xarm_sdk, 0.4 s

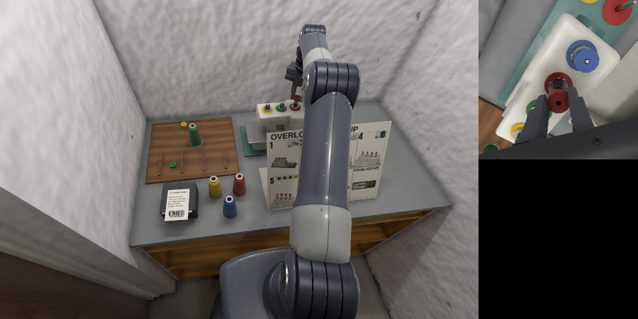R 695 -166 236, 0 0 -100, -62 -78 0, 26. Base. Head -7 54. Camera 15 143 818, 58 -7 -81, -13 -99 0
arm.set_servo_cartesian([695.3, -166.2, 235.6, 179.8, 0.2, -38.6])
arm.set_gripper_position(200)
base.move(0.0, 0.0, 0.0)
head.move(-7.3, 54.0)

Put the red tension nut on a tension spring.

arm.set_servo_cartesian([694.8, -167.4, 231.6, 179.9, 0.2, -38.6])
arm.set_gripper_position(0)
head.move(-7.2, 53.9)
